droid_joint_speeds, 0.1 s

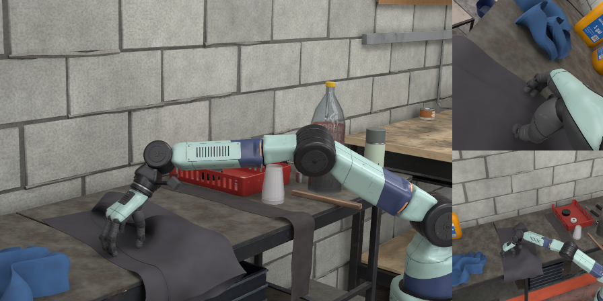R joints -4 62 -23 36 48 60 -54, 809 32 916, -1 -2 -100, 82 58 -2, 57, tips 15 11 124, 24 83 125, 6 83 125, -10 40 66, -22 39 60. Camera 687 1647 1524, -7 -97 -22, -100 7 2

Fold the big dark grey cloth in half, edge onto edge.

[0.00, 0.00, 0.00, 0.00, 0.00, 0.00, 0.00, 0.56, 0.000, 0.129, 0.000, 0.001, -0.126, -0.001, -0.007, -0.114, -0.007, 0.000, 0.000, 0.000, 0.000, 0.000, 0.000]
